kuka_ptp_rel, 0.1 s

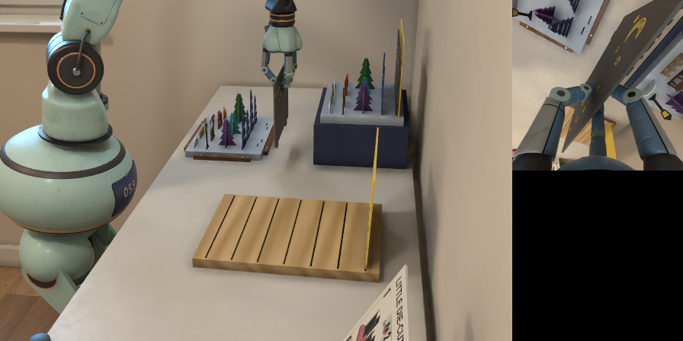R joints -27 17 104 -4 52 30, 407 211 199, -1 0 -100, 100 -1 -1, 0, tips 0 -9 146, 5 4 145, -5 4 145. Torso joints 282. Base. Camera 629 -1349 712, -17 89 -43, 98 17 -3

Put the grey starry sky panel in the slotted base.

PTP_REL {A1 -2.65, A2 0.75, A3 -1.01, A4 -0.30, A5 0.41, A6 2.79}
GRIP(27.7)
